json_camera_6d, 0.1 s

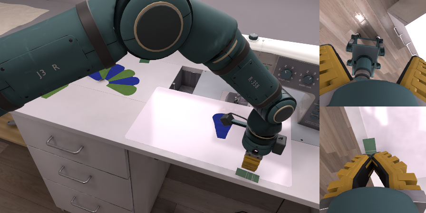R 234 141 662, -1 76 65, 43 -58 69, 0. L -698 -195 640, -1 76 65, 91 -26 32, 87. Camera 587, 1 -76 -65
{"right": {"position": [0.234, 0.141, 0.662], "rotation": [-0.903, -0.287, 0.320, 0.429, -0.583, 0.690], "gripper": 0.000}, "left": {"position": [-0.698, -0.195, 0.640], "rotation": [-0.412, -0.595, 0.690, 0.911, -0.260, 0.320], "gripper": 0.087}}

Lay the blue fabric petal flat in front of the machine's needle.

{"right": {"position": [0.236, 0.150, 0.660], "rotation": [-0.903, -0.286, 0.320, 0.429, -0.582, 0.690], "gripper": 0.000}, "left": {"position": [-0.698, -0.195, 0.640], "rotation": [-0.412, -0.595, 0.690, 0.911, -0.259, 0.320], "gripper": 0.087}}
